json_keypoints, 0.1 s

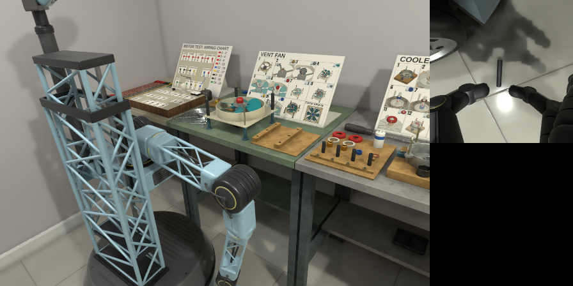R 90 -400 72, 10 8 -99, 87 -48 5, 34, tips 0 -34 158, 30 125 157, 0 24 160, -30 124 157. Camera -541 -924 1322, 68 58 -45, 61 -79 -8
{"arm": {"points": [77.7, -408.8, 191.0, 66.2, -386.5, 70.6, 113.4, -412.7, 73.3], "thumb": [0.0, -33.8, 157.9], "index": [30.3, 124.7, 156.8], "middle": [0.0, 23.5, 160.0], "ring": [-30.3, 124.5, 157.0]}}

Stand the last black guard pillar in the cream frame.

{"arm": {"points": [79.6, -403.9, 171.6, 71.1, -383.6, 51.3, 112.1, -406.4, 53.7], "thumb": [0.0, -27.4, 158.1], "index": [30.3, 125.2, 157.2], "middle": [0.0, 22.9, 160.1], "ring": [-30.3, 124.5, 156.9]}}
